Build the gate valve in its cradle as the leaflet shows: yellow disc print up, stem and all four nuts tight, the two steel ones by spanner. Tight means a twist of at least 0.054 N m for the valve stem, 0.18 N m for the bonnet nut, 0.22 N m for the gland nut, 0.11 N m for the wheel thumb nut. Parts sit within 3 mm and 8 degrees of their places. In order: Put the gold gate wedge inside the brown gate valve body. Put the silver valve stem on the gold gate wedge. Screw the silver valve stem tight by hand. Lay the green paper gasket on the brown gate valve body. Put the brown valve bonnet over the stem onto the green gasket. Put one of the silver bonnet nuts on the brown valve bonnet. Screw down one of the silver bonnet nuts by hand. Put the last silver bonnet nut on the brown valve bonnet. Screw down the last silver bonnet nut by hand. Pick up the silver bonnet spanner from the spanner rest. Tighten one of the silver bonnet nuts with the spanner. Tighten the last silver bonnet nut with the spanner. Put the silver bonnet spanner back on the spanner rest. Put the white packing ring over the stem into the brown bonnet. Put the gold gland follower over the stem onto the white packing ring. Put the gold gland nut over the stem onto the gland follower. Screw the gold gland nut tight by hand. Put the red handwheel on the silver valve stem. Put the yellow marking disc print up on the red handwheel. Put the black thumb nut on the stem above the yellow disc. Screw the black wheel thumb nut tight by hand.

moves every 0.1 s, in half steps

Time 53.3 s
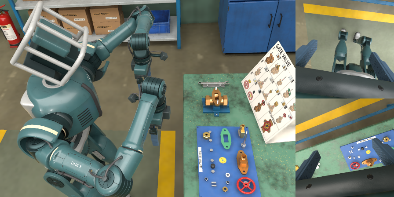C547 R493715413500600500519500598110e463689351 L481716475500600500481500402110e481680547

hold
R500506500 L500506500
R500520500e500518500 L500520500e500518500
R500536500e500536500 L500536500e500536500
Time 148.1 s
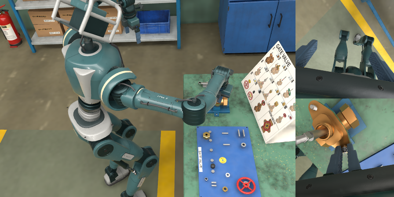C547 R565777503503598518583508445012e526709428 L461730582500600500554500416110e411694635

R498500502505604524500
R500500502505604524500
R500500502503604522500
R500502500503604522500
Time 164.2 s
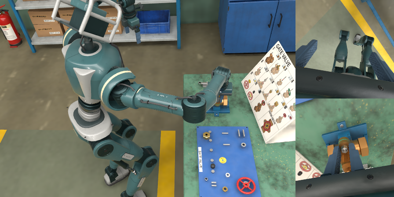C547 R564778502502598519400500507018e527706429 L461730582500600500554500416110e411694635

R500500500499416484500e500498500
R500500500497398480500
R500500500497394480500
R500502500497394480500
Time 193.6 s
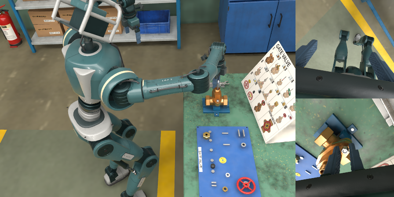C547 R565777526499598481556516582019e535710469 L461730582500600500554500416110e411694635

R502502498501394520500
R502502498501394522500
R500500500501394522500e500498504
R500498502501418516500
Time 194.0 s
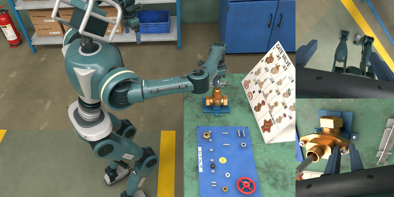C547 R565778526498598481470518594019e535711469 L461730582500600500554500416110e411693635

R502500500500460506500
hold
R500500498
R500500498500502500490
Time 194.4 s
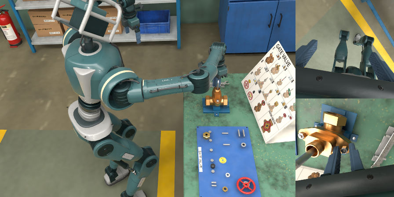C547 R566778526499598481461517591018e535711469 L461730582500600500554500416110e411693635

hold
R500500500500500500500
hold
R500500500500524496500
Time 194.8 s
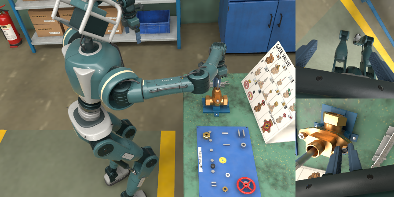C547 R566778526499598481463517591015e535711469 L461730582500600500554500416110e411693635

R500500500500566488500
R500500500497594482500
R500498500497604480500
R500498500497606478500
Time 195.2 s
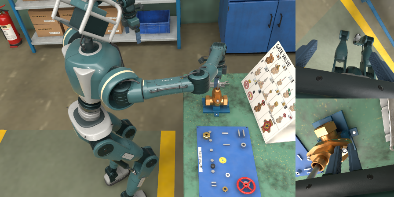C547 R566778526499598481532518593014e535711469 L461730582500600500554500416110e411693635

R500500500497606478500e500492506
R500500498497606480500
R500500498497606480500
R500500498497606480500
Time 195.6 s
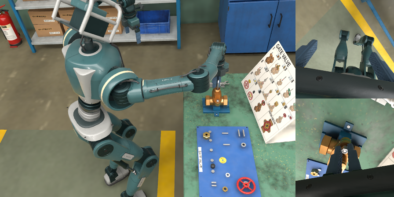C547 R566778526499598481591509541013e535710469 L461730582500600500554500416110e411694635

R500500498497606480500
R498500498497606480500
R498500498497606480500
R498500498497606480500e498492498
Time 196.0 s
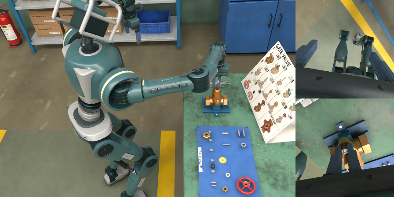C547 R566778527498598481593495464013e535710470 L461730582500600500554500416110e411694635

R500500498497606480500
R500500498497606478500
R498500498497606478500
R498500498497604480500
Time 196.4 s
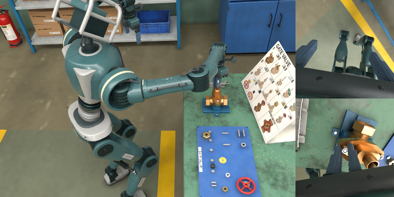C547 R566778526499598482538484409013e535709470 L461730582500600500554500416110e411694635

R498500498497604480500
R498502498497606480500
R498502498497606480500e500492506
R498502498495606480500
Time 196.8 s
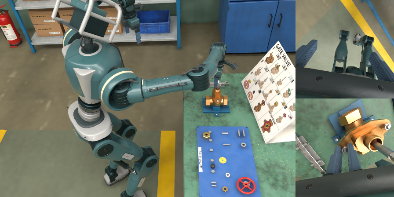C547 R567778526499598482460483410013e535708470 L461730582500600500554500416110e411694635

R498500500495606480500
R498500500497606480500
R498500500499606480500
R498502500499606480500
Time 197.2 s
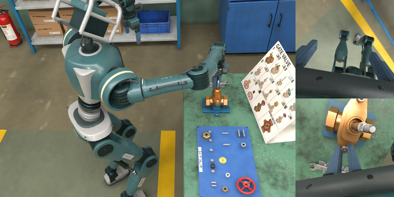C547 R566778526500598481406493466013e535707470 L461730582500600500554500416110e411694635

R498502500499606482500
R498502500499582486500
R498500500498540494500
R498500500498510498500
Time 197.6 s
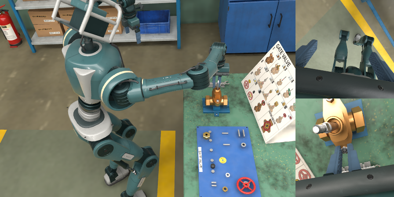C547 R566778526499598481401501513012e535706471 L461730582500600500554500416110e411694635

hold
hold
R498500500500500500514
R498500500500500500507
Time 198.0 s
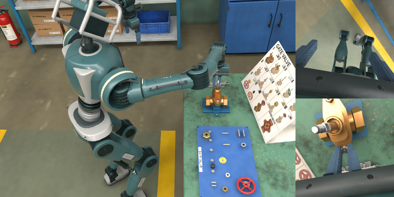C547 R566778526499598481401501513017e535706471 L461730582500600500554500416110e411694635

hold
hold
R502500500500476504500e500496504
R502500500500434512500
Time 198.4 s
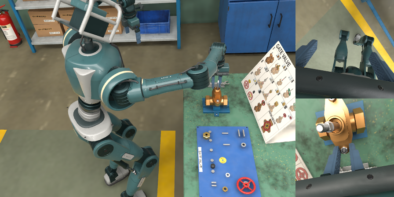C547 R566778526499598481400499500019e535706471 L461730582500600500554500416110e411694635

R500500500503404518500
R500500498503394522500
R500500498501394522500
R500500500501394520500
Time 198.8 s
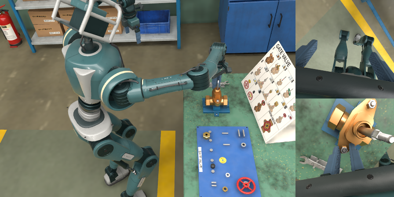C547 R566778526498598481430485430019e535707470 L461730582500600500554500416110e411694635

R500500502503394520500
R504500498503394520500
R504500498501396520500e500500502
R500500500501394520500
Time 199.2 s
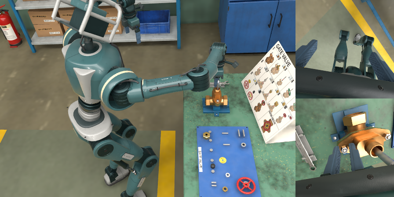C547 R566778526498598481503481402019e535708470 L461730582500600500554500416110e411694635

R498500502503394520500
R500502498503394520500
R502502498501394520500
R502500500501394520500
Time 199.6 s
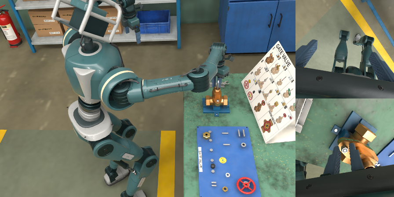C547 R566778526499598481575488434019e535709470 L461730582500600500554500416110e411694635

R500500502503394522500
R500500500503394522500
R500500498501396520500e500496502
R500500500501396520500
